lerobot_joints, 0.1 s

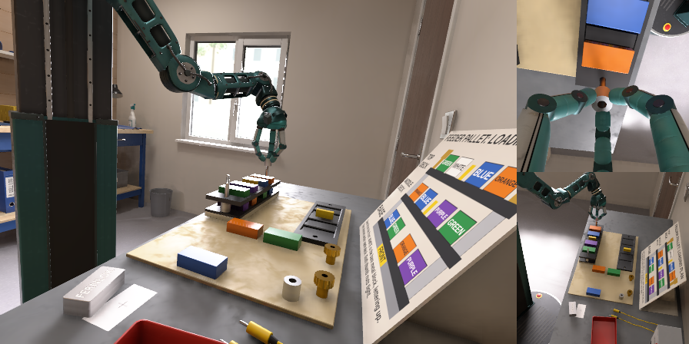R joints -82 33 69 -39 -92 -107, 220 479 134, 0 0 -100, -100 -6 0, 18, tips 0 -17 152, 15 8 152, -15 9 152. Torso joints 827. Base. Camera 799 -158 235, -69 71 -17, 70 71 10
{"j1.pos": -81.8, "j2.pos": 33.2, "j3.pos": 68.9, "j4.pos": -39.2, "j5.pos": -91.7, "j6.pos": -106.6, "grip.pos": 12, "thumb_x.pos": 0.0, "thumb_y.pos": -17.5, "thumb_z.pos": 151.7, "index_x.pos": 14.5, "index_y.pos": 8.4, "index_z.pos": 151.8, "middle_x.pos": -15.5, "middle_y.pos": 8.9, "middle_z.pos": 151.8, "t1.pos": 826.9, "forward.pos": 0.0, "left.pos": 0.0, "turn_left.pos": 0.0}

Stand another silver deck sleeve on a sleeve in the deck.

{"j1.pos": -81.8, "j2.pos": 33.1, "j3.pos": 68.3, "j4.pos": -39.2, "j5.pos": -91.2, "j6.pos": -106.1, "grip.pos": 2, "thumb_x.pos": 0.0, "thumb_y.pos": -10.1, "thumb_z.pos": 148.7, "index_x.pos": 5.5, "index_y.pos": 2.4, "index_z.pos": 146.9, "middle_x.pos": -6.5, "middle_y.pos": 1.9, "middle_z.pos": 146.8, "t1.pos": 826.9, "forward.pos": -0.1, "left.pos": 0.0, "turn_left.pos": 0.0}
